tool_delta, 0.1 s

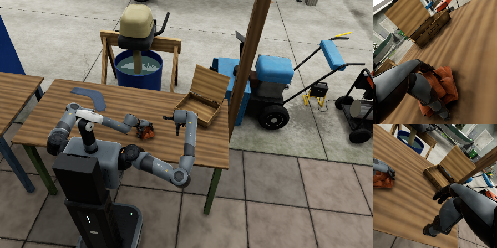R 53 1272 1168, -2 100 -8, 27 8 96, 73, tips 16 2 124, 28 91 125, 6 91 125, -17 91 121. L -186 1505 1333, 2 100 1, -69 2 -72, 96, tips 17 13 122, 29 -106 124, 6 -107 125, -18 -107 121. Base. Camera 1524, 5 72 69, 100 -7 0

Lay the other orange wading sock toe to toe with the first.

R500500500500500500501t500500500i500500500m500500500r500499500 L500500501500500500500t500500500i500500500m500500500r500500500 B500500500
